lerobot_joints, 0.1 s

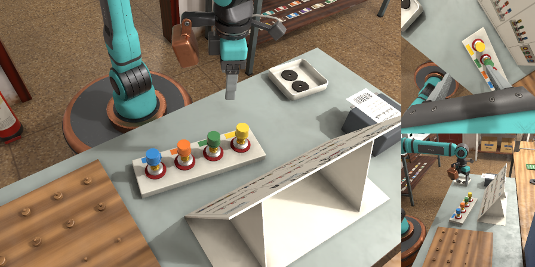R joints 20 -2 94 0 87 124, 607 -200 190, 0 0 -100, 58 -81 0, 80. Camera 866 -693 664, -36 54 -76, 83 55 -1
{"j1.pos": 20.1, "j2.pos": -1.6, "j3.pos": 94.2, "j4.pos": -0.1, "j5.pos": 87.2, "j6.pos": 124.4, "grip.pos": 73}

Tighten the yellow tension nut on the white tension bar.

{"done": true}
